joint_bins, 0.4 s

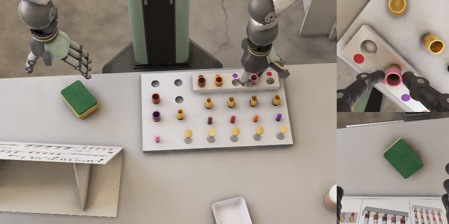R joints -34 142 36 124 -57 27 73, 451 -250 1076, 0 0 -100, 0 100 0, 126, tips 0 -75 145, 23 74 147, 0 74 147, -23 74 147. L joints 118 48 -129 124 -69 7 -68, 426 264 956, -3 4 -100, 65 -76 -5, 20, tips 0 21 145, 23 -85 141, 0 -18 147, -23 -88 141. Torso joints 764. Base. Camera 1197 31 2255, -46 0 -89, 3 100 -2

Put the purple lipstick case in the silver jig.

128 128 128 128 128 128 128 255 128 128 128 128 128 128 128 128 128 128 128 128 138 114 138 126 123 146 140 69 128 132 128 128 117 121 128 122 128 128 120 122 128 128 128 128
